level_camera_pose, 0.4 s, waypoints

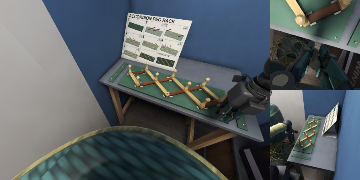R 346 357 170, 1 100 0, 91 -1 -42, 14. Base. Camera 435, 0 77 64, 100 0 0
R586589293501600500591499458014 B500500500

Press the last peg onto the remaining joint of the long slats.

R552589316500600500591500458000
